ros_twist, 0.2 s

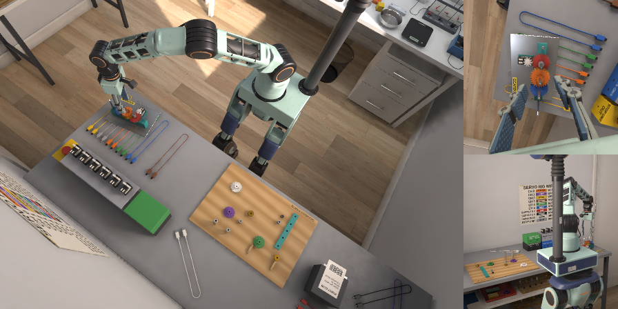R 427 -467 151, 0 -1 -100, 85 52 0, 56. Base. Camera 781 187 1173, -39 -14 -91, -56 82 11

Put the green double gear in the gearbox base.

twist: {linear: {x: 0.040, y: 0.235, z: 0.047}, angular: {x: 0.00, y: 0.00, z: 0.00}}
gripper: {position: 0.056}
cmd_vel: {linear: {x: 0.000, y: 0.000}, angular: {z: 0.00}}
